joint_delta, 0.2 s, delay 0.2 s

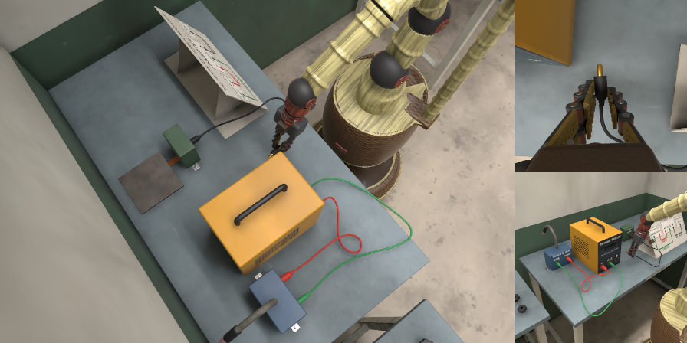R joints 15 -19 33 114 1 38 -11, 464 -112 902, 25 -6 -97, -9 -100 4, 19. Torso joints 38. Base. Camera 883 223 2136, -23 -25 -94, -66 75 -4

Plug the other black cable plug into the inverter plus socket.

R384464504545461502713481 B500500500
